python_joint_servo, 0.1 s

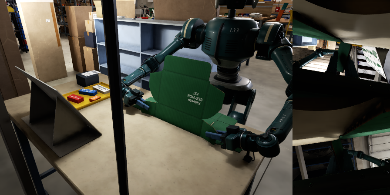R joints 46 28 -39 48 -61 89 -103, 532 -153 45, -12 95 -28, -99 -14 -7, 12. L joints 60 38 -80 47 -25 81 -115, 532 185 44, -9 -95 -29, 99 -12 7, 18. Torso joints 369. Base. Camera 1195 443 527, -66 -61 -43, -67 74 -1
right.servo_j([0.804, 0.493, -0.679, 0.835, -1.060, 1.559, -1.799])
right.gripper.move(0.012)
left.servo_j([1.054, 0.665, -1.397, 0.812, -0.445, 1.413, -2.006])
left.gripper.move(0.018)
torso.move(0.369)
base.move(0.000, 0.000, 0.000)

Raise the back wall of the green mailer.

right.servo_j([0.794, 0.493, -0.670, 0.831, -1.036, 1.546, -1.724])
right.gripper.move(0.036)
left.servo_j([1.055, 0.666, -1.421, 0.803, -0.395, 1.405, -1.943])
left.gripper.move(0.037)
